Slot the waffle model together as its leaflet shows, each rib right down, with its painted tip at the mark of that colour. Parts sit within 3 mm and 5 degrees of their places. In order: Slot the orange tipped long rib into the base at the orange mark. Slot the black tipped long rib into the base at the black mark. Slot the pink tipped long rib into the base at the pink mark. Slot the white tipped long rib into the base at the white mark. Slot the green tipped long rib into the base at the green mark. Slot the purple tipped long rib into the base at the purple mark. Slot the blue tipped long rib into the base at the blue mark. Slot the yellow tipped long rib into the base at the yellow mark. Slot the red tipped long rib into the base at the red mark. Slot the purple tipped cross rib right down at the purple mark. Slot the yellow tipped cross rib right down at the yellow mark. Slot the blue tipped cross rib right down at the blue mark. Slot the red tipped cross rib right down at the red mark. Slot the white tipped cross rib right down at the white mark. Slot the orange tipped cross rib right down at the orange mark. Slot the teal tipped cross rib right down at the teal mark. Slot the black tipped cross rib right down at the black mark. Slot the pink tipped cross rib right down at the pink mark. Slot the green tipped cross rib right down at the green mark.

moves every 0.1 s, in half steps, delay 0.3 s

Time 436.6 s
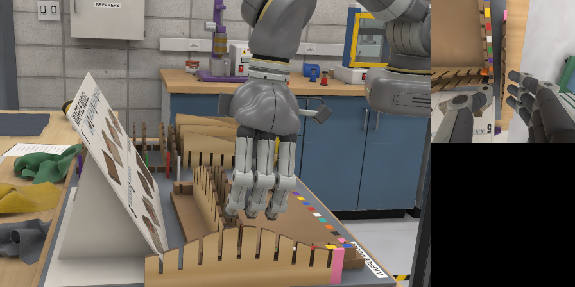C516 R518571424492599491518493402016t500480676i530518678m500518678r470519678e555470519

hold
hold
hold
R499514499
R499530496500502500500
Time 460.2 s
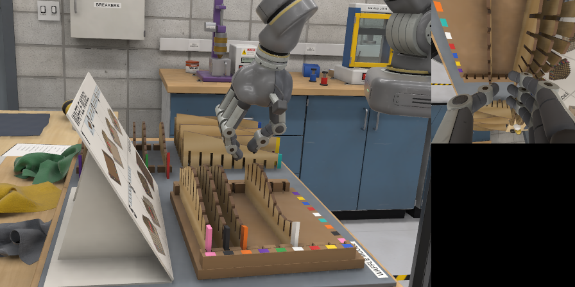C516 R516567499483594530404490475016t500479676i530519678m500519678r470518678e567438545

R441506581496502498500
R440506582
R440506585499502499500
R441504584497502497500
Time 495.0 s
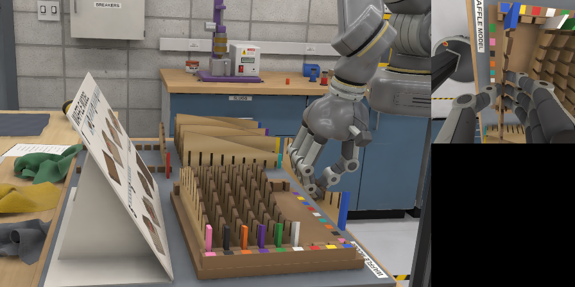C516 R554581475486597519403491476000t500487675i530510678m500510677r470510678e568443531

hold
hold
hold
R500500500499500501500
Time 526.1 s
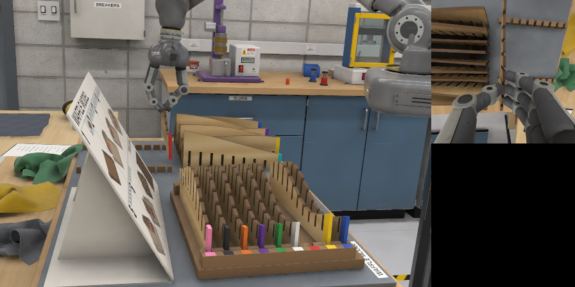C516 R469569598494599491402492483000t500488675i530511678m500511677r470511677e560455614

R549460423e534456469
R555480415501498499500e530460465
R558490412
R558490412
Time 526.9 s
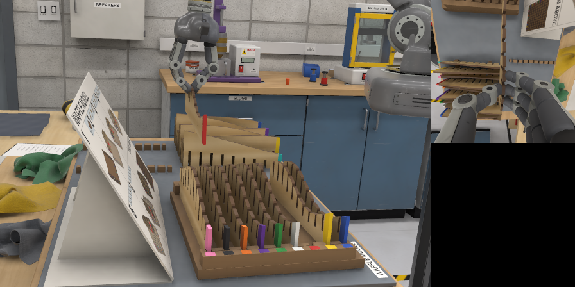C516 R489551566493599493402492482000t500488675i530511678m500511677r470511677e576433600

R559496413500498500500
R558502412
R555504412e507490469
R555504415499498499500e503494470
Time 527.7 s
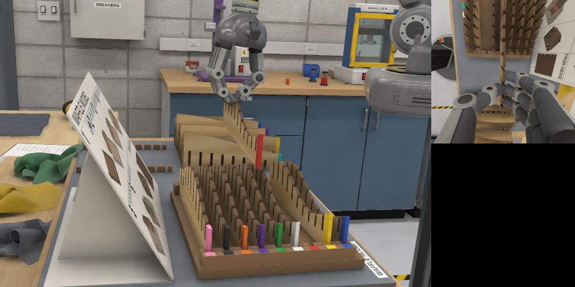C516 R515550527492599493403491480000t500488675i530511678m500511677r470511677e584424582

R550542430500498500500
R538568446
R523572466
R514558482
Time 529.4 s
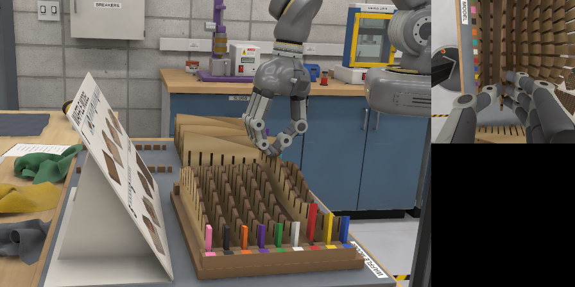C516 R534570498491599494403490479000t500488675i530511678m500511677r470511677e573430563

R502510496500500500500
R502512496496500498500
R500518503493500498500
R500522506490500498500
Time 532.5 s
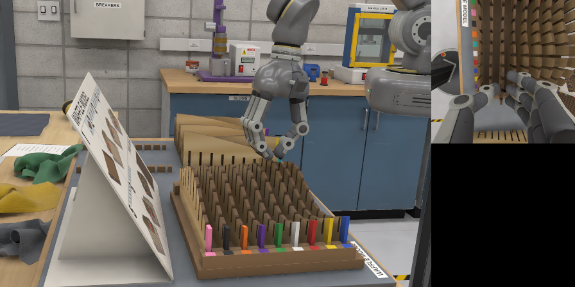C516 R534571499492599490403490479011t500482676i530516678m500516678r470516678e571431566

hold
R500498500501498499500t500504500i500495500m500496500r500496500
R499496501502498496500i500494500m500495500r500495500
R497504503502500496500t500505500r500495500
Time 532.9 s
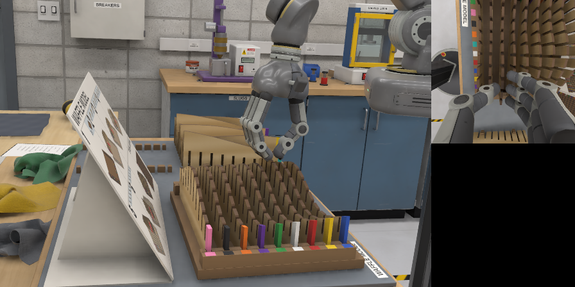C516 R534571499493599490403491479011t500482676i530516678m500516678r470516678e571431566

R497514503t500505500i500494499m500495500r500495500
R500518500t500505500m500495500r500495500
R503516500t500504500i500497500
R501514501t500504498i500498499m500498499r500498499
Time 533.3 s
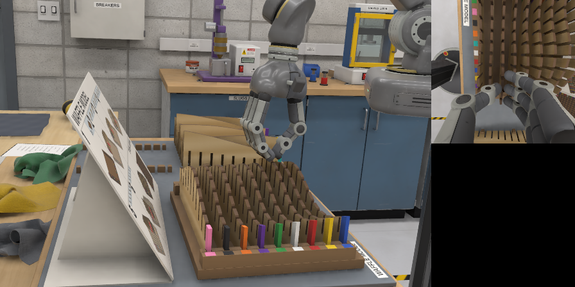C516 R533572499495599491403493479002t500486676i530511678m500511678r470511678e570432567

R500514503m500497498
R500514503m500496498
Rt500504499i500498500m500497499r500498499
hold
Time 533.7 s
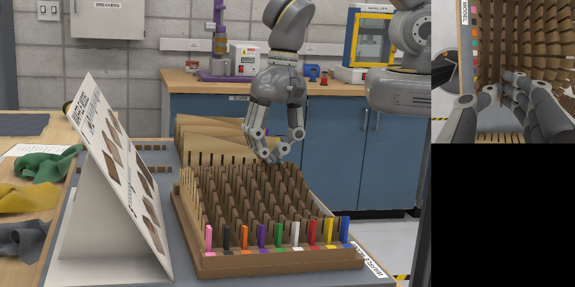C516 R533574499495599490403493478000t500489675i530507678m500510678r470508678e568433566

R500500500t500502500
hold
hold
R500478506500502500500
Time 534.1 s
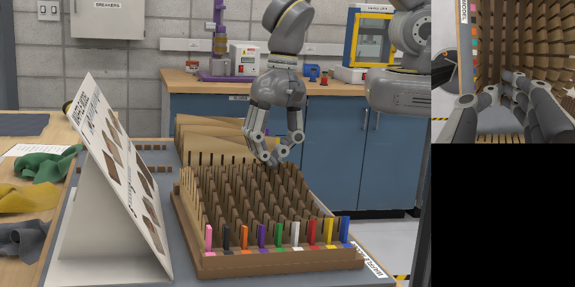C516 R533576499495599491403493479000t500491675i530505677m500509678r470506677e567434565

R501458516500506500500t500499500i500503500m500501500r500503501
R499466544503518500500t500493501i500509501m500506500r500508501
R495486569503530500500t500489501i500513501m500509500r500512501
R491498579503534500500t500490501
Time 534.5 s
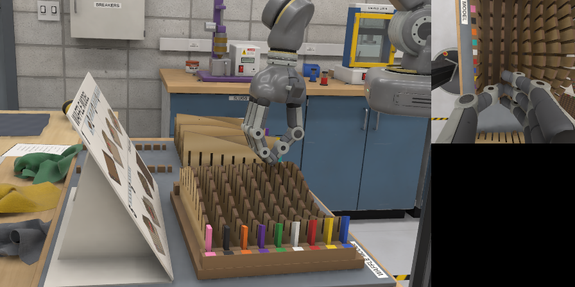C516 R533572500495599491402493480000t500491675i530505677m500509678r470506677e569433566

R491500582503536500500i500507500
R492502583504536499500
R492500583504536499500
R491500579504534499500r500501500e519492521
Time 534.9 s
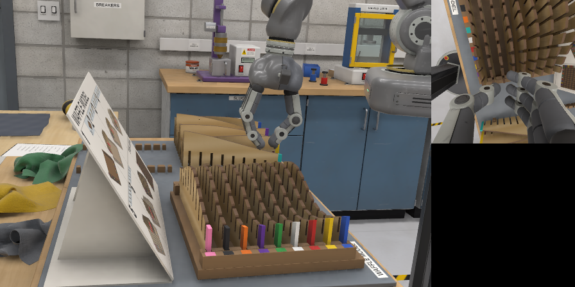C516 R532569517492600494400493505014t500481676i530517678m500518678r470517678e579426571

R491502579504534499500
R491502582504536499500
R494502582503536497500
R494502582503536497500
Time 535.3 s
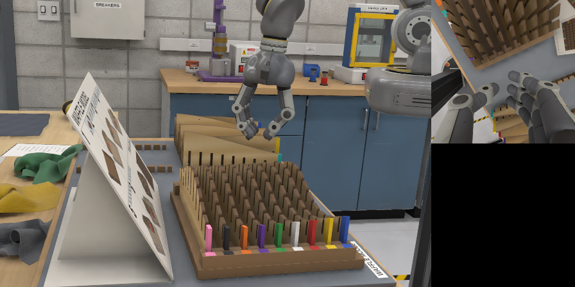C516 R529570535492600499405493532015t500480676i530518678m500518678r470518678e583424576

R491502579504536499500
R491504579504534499500
R491504579504534499500
R492504580503536497500
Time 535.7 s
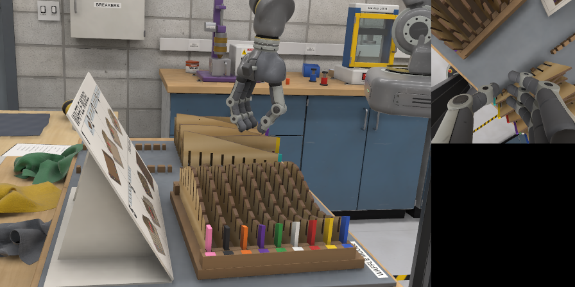C516 R528570553494600503418494557015t500480676i530519678m500518678r470519678e586423579

R492502580503536497500
R491504579501534499500
R489506577501534499500e492508527
R489504580503536497500e489510526
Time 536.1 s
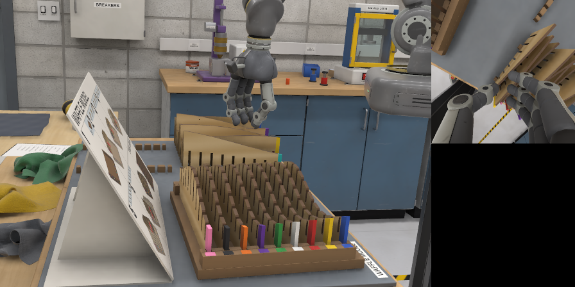C516 R526571571497600506436494577015t500480676i530519678m500518678r470519678e586424583

R489504580503536497500e488510525
R489508580503534497500
R492512578503534497500
R493518566501528499500
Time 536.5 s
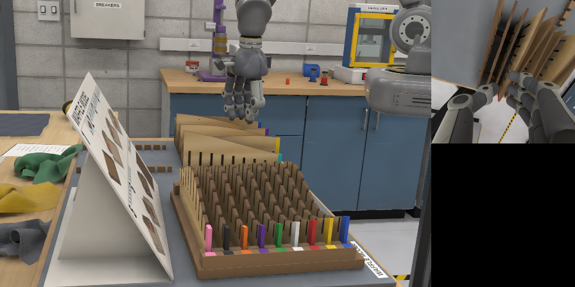C516 R523572586500600507456494590015t500480676i530519678m500518678r470519678e585425587

R495520548501520499500
R497518527501512499500
R498514513
R500508506501502501500
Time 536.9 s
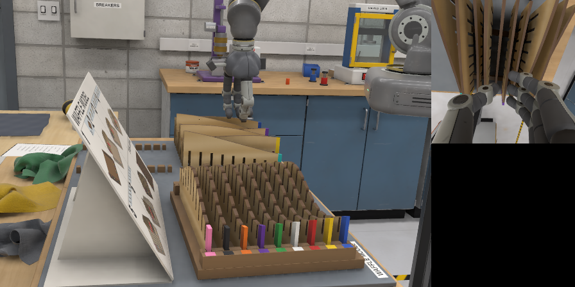C516 R522575602504600507478494597015t500480676i530519678m500518678r470519678e581428593

hold
hold
hold
hold
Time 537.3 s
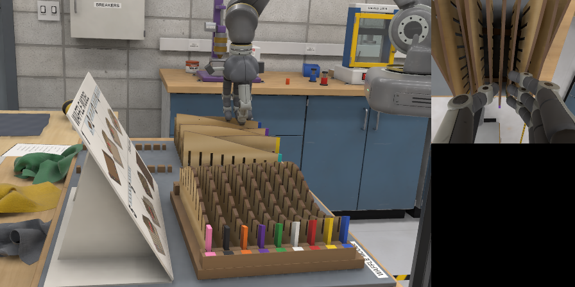C516 R521578605504600507482494598015t500480676i530519678m500518678r470519678e578430595

R499516499
R497530497
R497536497
R497532497500500500500
R500522500
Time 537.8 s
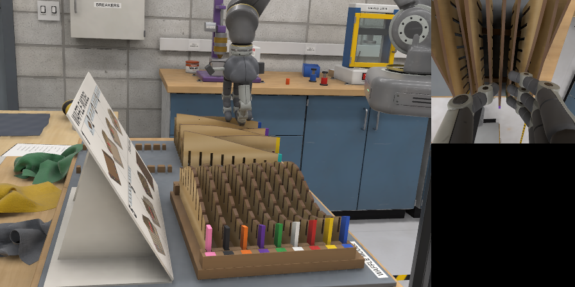C516 R521579605504600508482493598015t500480676i530519678m500518678r470519678e577431595

R500514500
R500508500
R500502500
hold
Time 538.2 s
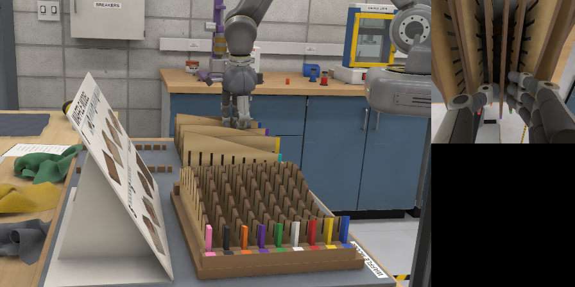C516 R521586604505600507482494598015t500480676i530519678m500518678r470519678e572434596

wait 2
Rt500506500i500495500m500495500r500495500
hold
Ri500495500m500495500
Rt500506500i500495500m500494500r500495500
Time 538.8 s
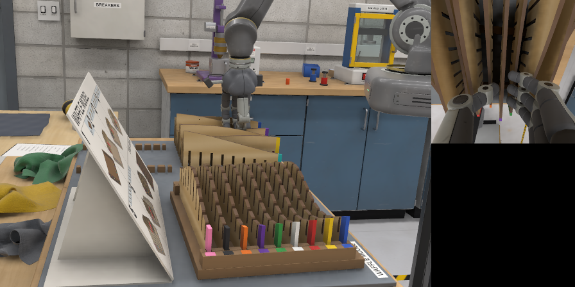C516 R521587604505600507482494598015t500480676i530519678m500518678r470519678e572435596

Rt500506500i500495500m500495500r500495500
Rt500501500i500495500m500494500r500495500
R500494500t500506498i500497499m500497499r500498499
R500486500t500516492i500492497m500491496r500493497
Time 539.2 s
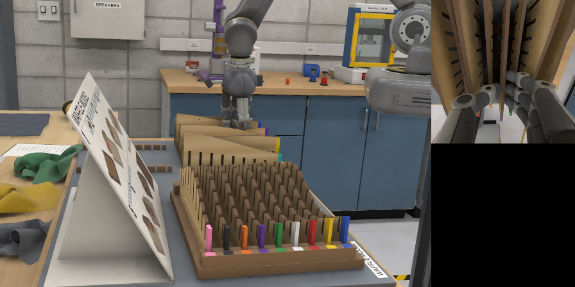C516 R521587604504600507482494598004t500486676i530513678m500513679r470513678e572435596

R499466499t500527485i500488494m500487493r500488494
R500442497t500530483i500486493m500485492r500486493e541474495
R501424499i500485493m500484493r500485494
R503418500r500486494
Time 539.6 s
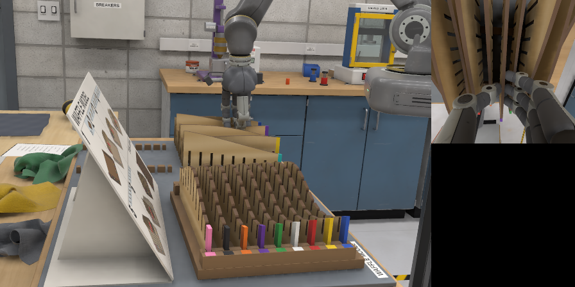C516 R521585604505600507482494598001t500487676i530511678m500511679r470511678e573434596

R501428499
R499448499
R497466500
R497480503
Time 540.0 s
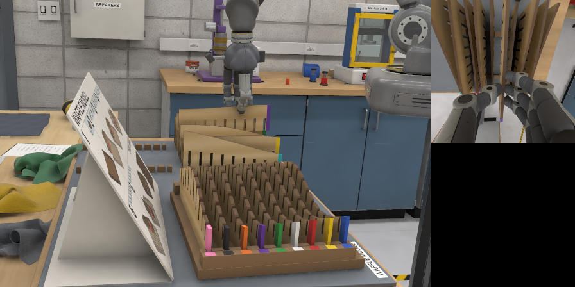C516 R521566604504600508482493598000t500488676i530511678m500511678r470511678e586425592

R500490503
hold
hold
hold
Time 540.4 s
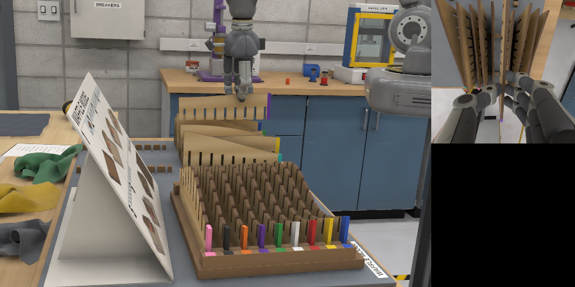C516 R521561604504600507482493598000t500488676i530511678m500511678r470511678e589424590

hold
R502484479
R502472455
R503474424
R504486401501498501500
R506492394
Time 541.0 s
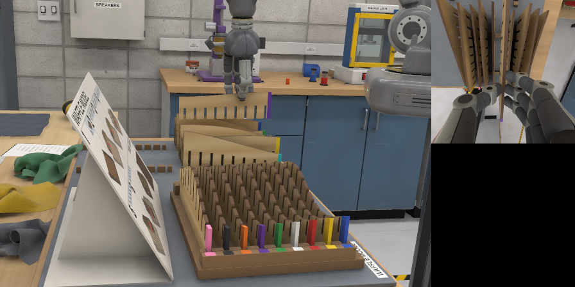C516 R521559601504600507482494598000t500488676i530511678m500511678r470511678e591422588

R509494394
R509494394500498500500
R506496394
R505498390500498500500e487502480
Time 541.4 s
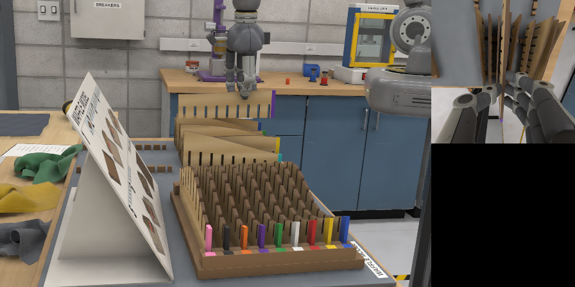C516 R522556583504600508481492598000t500488676i530511678m500511678r470511678e593421581

R504500388e481504479
R505502390501498501500e477508475
R506504388
R508504390
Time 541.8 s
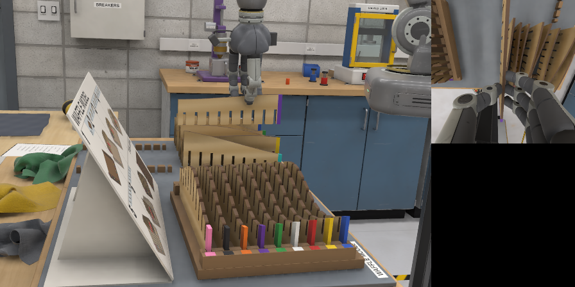C516 R524555559503599509480491598000t500488676i530511678m500511678r470511678e592420575

R506502391499498501500
R509504391
R506506394500498503500
R505514417
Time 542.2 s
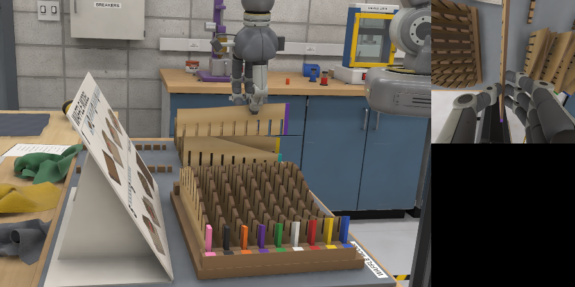C516 R525556531503599511479490597000t500488676i530511678m500511678r470511678e584424567

R504522442
R503520473
R500514492
R500508500
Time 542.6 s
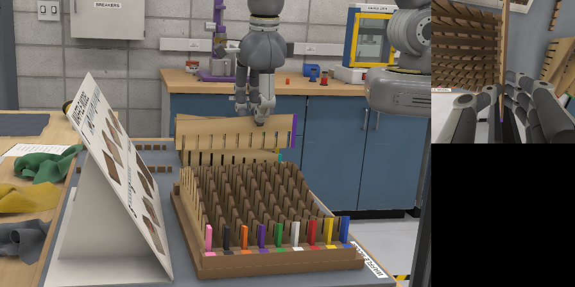C516 R526558512502599511478489597000t500488676i530511678m500511678r470511678e579427560

hold
hold
hold
hold
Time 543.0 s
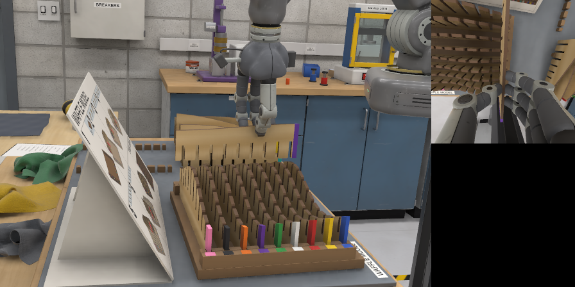C516 R527561508501599511478490597000t500488676i530511678m500511678r470511678e576429557

R501506501
R501514501
R500528500
R497538500e475516496
R499538501e475518496
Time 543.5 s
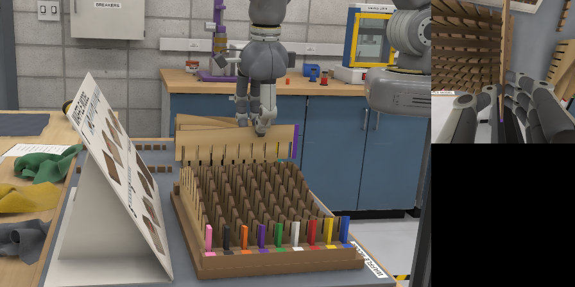C516 R527562508501599511478490597000t500488676i530511678m500511678r470511678e576429558

R500532500e480514493
R500526500500500503500e488510492
R500520500
R500516500
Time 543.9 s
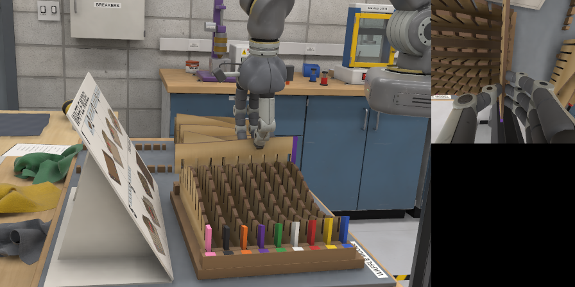C516 R526569508502599511478490597000t500488676i530511678m500511678r470511678e571432556

R500516500
R499516501
R499516501
R499510501
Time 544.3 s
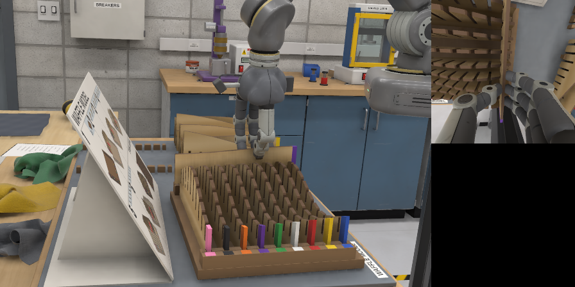C516 R527574508501599511478490597000t500488675i530511678m500511678r470511677e568434555

hold
hold
R499500501500500500500t500521490i500488495m500488495r500489496
Rt500507497i500496499m500496499r500496499
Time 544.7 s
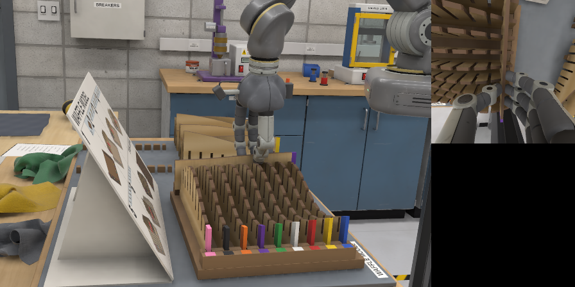C516 R527577508501599511478490597000t500488675i530511678m500511678r470511677e567436554

Rt500499500i500501500m500501500r500501500
Rt500498500i500502500m500502500r500502500
Rt500497500i500503500m500503500r500503500
Ri500503500m500503500r500503500
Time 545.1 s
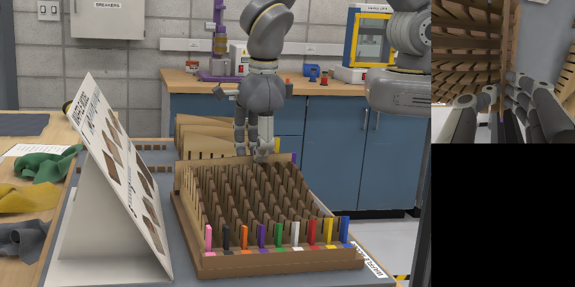C516 R527577508501599511478490597001t500487676i530511678m500511679r470511678e567436554

Rt500498500
hold
hold
Rm500501500
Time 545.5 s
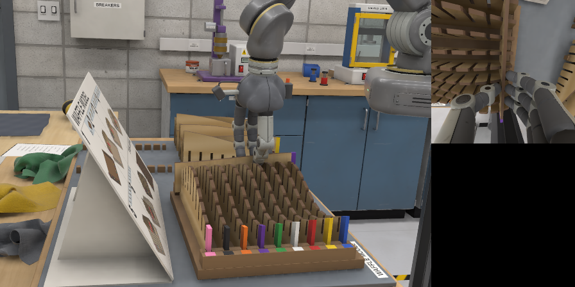C516 R526577508501599511478490597008t500484676i530515678m500515679r470515678e567436554

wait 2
R501474501t500497500i500503500m500503500r500503500
R501452513
R501460548t500497500
R502482585499502501500
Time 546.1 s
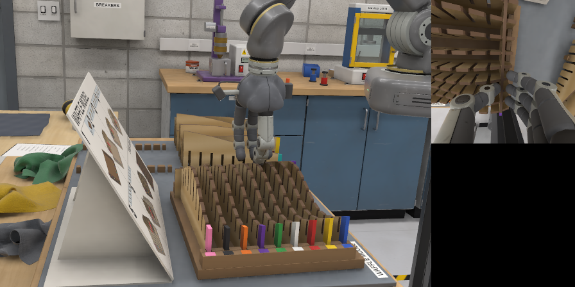C516 R526577508501599511478490597010t500483676i530515678m500516679r470515678e568435555

R500498603
R502506606499502501500e523482549
R504508605
R502506606500502500500
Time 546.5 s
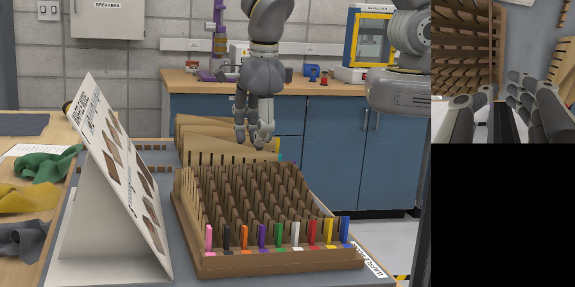C516 R526570518500599510478490597015t500480676i530518678m500518679r470518678e574430561

R500506606500504500500
R498508607499502501500
R498510607499502501500
R498510602
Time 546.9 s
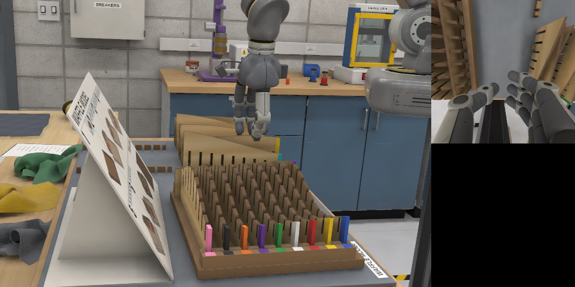C516 R527571542499600509480491598015t500480676i530518679m500518679r470518678e580426571

R499510585
R500510565500502500500e503502530
R501508543e502504523
R500506524501500501500e499502511
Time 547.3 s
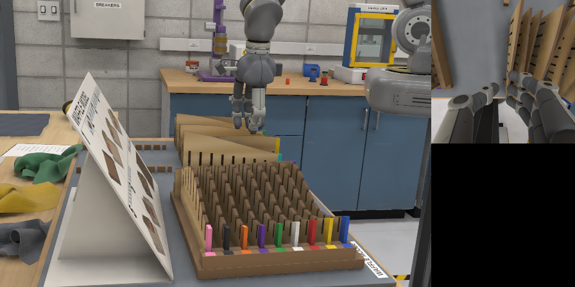C516 R526574568499600508482492598015t500480676i530518679m500518679r470518678e583425581

R500504508501500501500
hold
hold
hold
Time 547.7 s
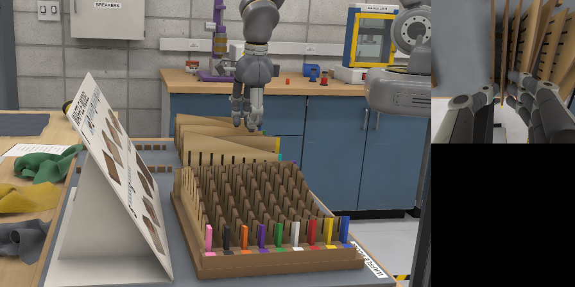C516 R526575576498600507482492598015t500480676i530518679m500518679r470518678e583425584

hold
R498516504
R497532506497500500500
R496536504
R499532501
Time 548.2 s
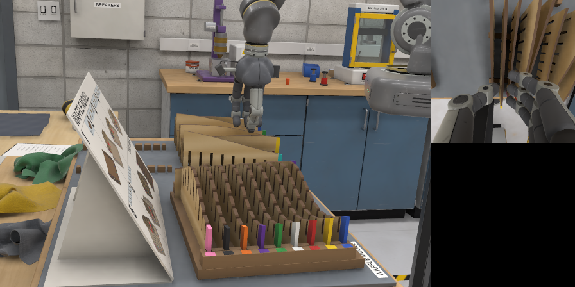C516 R526576576498600508483492598015t500480676i530518679m500518679r470518678e581426584

R500524500
R500516500
hold
hold
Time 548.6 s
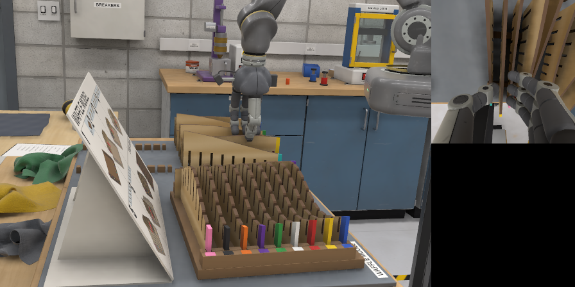C516 R526583576499600506482493598015t500480676i530518679m500518679r470518678e575430586

hold
Rt500506500i500494500m500493500r500495500
hold
Ri500494500r500495500
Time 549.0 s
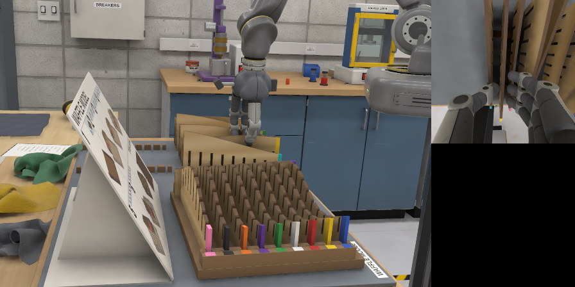C516 R526585576498600507482493598015t500480676i530518679m500518679r470518678e575430585

Rt500506499i500494499m500493499r500495500
Rt500506499i500494499m500494499r500495500
Rt500501499i500499499m500498499r500495500
R500494500t500502499i500499499m500498499r500499499
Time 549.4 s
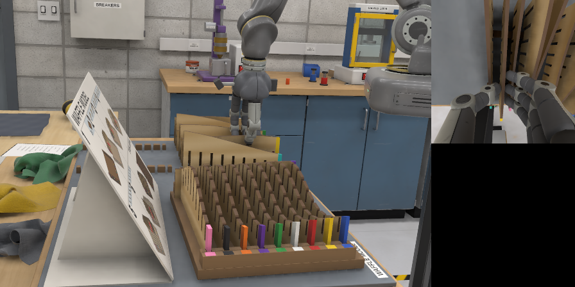C516 R526585576498600507482493598004t500485676i530513679m500512679r470513678e575430585

R500484500t500512494i500494497m500493496r500495497
R500462503t500523489i500488495m500487495r500490495
R500434503t500530484i500484494m500483493r500486494
R501416501i500485493m500484493
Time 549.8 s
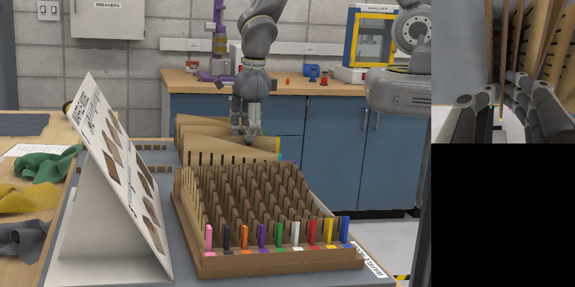C516 R526584576498600507483493598003t500484676i530511678m500511679r470511678e576429585

R500412497
R499422496
R499442496r500486494
R500462500
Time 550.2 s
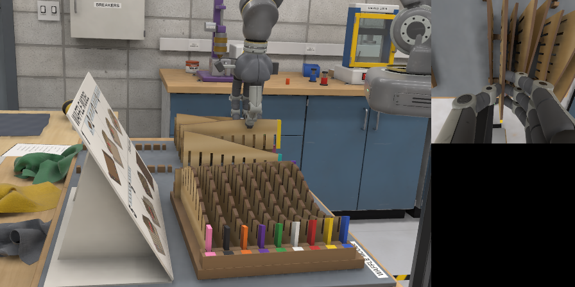C516 R526571577498600507483493598000t500487676i530510678m500510678r470510677e586424584

R500478500
R500490500
hold
hold
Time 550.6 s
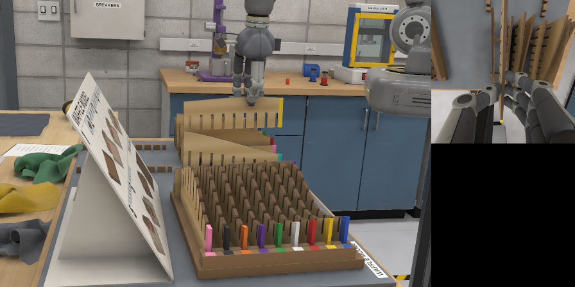C516 R526558576498600507482493598000t500487675i530510678m500510678r470510677e597419580

hold
R499484484
R500472462
R502478434501498501500
